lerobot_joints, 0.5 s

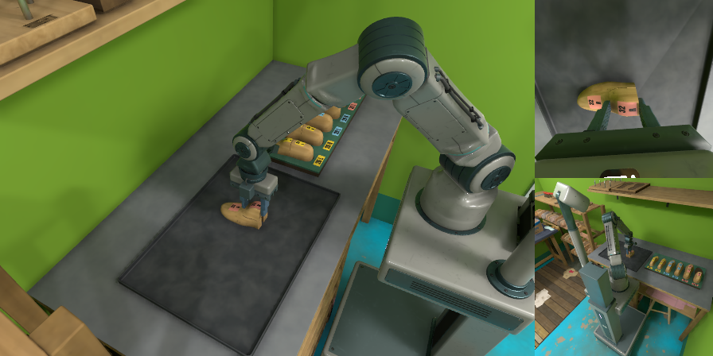R joints -45 40 -31 109 33 39 86, 514 175 61, 0 1 -100, -100 3 0, 47. Torso joints 516. Base. Camera 202 727 802, 31 -63 -71, -90 -44 0
{"j1.pos": -45.0, "j2.pos": 40.5, "j3.pos": -31.3, "j4.pos": 109.1, "j5.pos": 32.8, "j6.pos": 39.1, "j7.pos": 85.8, "grip.pos": 43, "t1.pos": 516.3, "forward.pos": 0.0, "left.pos": 0.0, "turn_left.pos": 0.0}

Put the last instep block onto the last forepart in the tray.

{"j1.pos": -45.0, "j2.pos": 40.5, "j3.pos": -31.3, "j4.pos": 109.1, "j5.pos": 32.8, "j6.pos": 39.1, "j7.pos": 85.8, "grip.pos": 53, "t1.pos": 516.3, "forward.pos": 0.2, "left.pos": 0.0, "turn_left.pos": 0.0}
